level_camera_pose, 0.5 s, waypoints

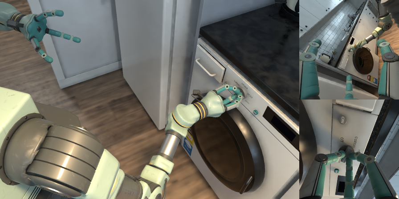R 311 700 650, 88 0 47, 15 -95 -28, 6, tips 0 -20 146, 7 3 144, -5 4 144. L -279 495 705, 91 7 -42, -41 37 -83, 142, tips 0 82 147, 71 -41 147, -71 -41 147. Camera 1505, 0 75 67, 100 1 0
R578675412588500547515405472006t500500500i500500500m500500500 L430624426591507458459537417142t500500500i500500500m500500500

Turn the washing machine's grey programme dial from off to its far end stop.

R578676412589500547530423443000t500519490i489485490m507483491
